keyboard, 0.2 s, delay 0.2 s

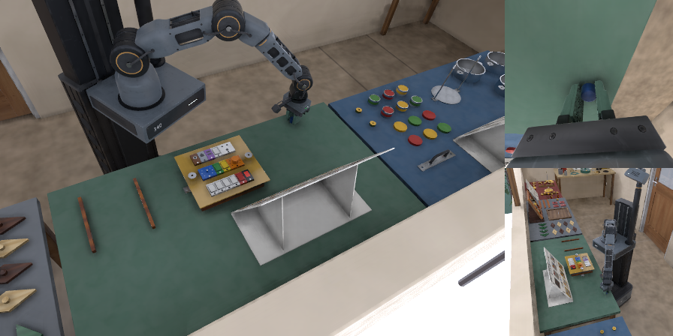R 220 899 986, 0 100 0, -72 0 70, 22. Base. Camera 919, 5 78 63, 100 -6 0

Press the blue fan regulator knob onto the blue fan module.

> a3 r18 s3 x9
